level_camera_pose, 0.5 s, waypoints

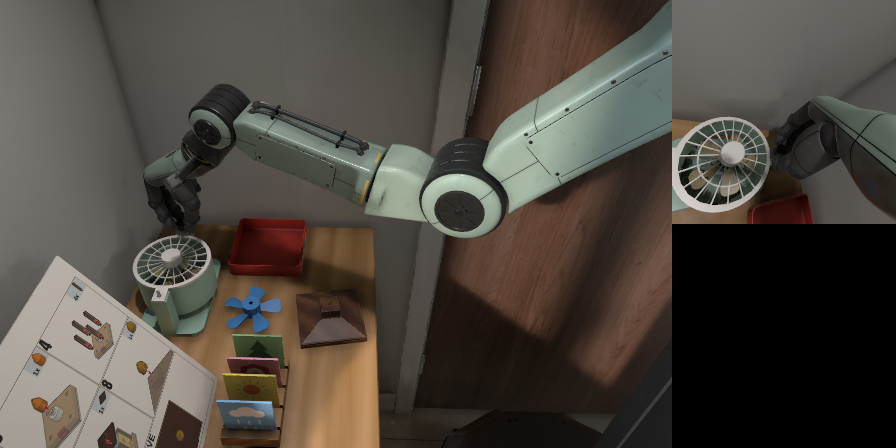R -271 562 665, 0 100 0, -84 0 54, 14, tips 20 40 149, 31 74 150, 8 72 150, -14 50 69. Base. Camera 1426, 0 65 76, 100 0 0
R432641416500600500416500554014t500500500i500500500m500500500r500500500 B500500500

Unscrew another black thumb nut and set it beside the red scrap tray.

R432641416500600500400500509000t500506499i499496499m500496498
